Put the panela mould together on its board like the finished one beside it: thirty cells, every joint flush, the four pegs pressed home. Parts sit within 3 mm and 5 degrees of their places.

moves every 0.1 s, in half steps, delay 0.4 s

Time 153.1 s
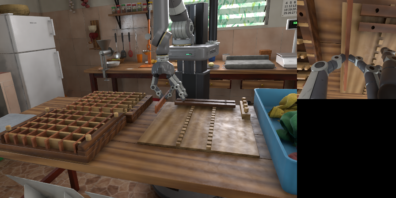C518 R515577512500600499595500469004t500487675i530603673m500513678r470602673e523420558

R394508539496502488500
R403516535498500489500
R433526524497500493500
R465534512
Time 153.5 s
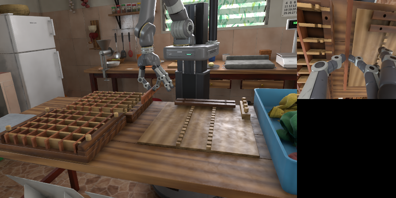C518 R498569518507600497595492469004t500487675i530598675m500513678r470596676e516418569

R491524503500500500500
R498508499
hold
hold
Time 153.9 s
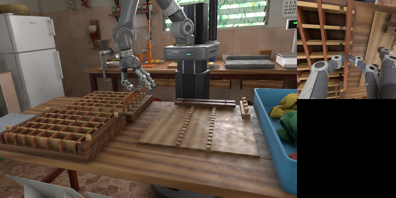C518 R477573525516599495594484469004t500487675i530598676m500513678r470595676e500424576

Ri500507496r500506497
Ri500514492r500514493
Ri500514492r500514492
Ri500513491r500514492
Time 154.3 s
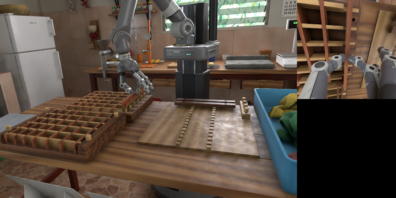C518 R476576525516599495594483469004t500487675i530598676m500513678r470595676e498426575

Ri500511492r500513491
Ri500510492r500513491
Ri500510492r500512490
Ri500505496
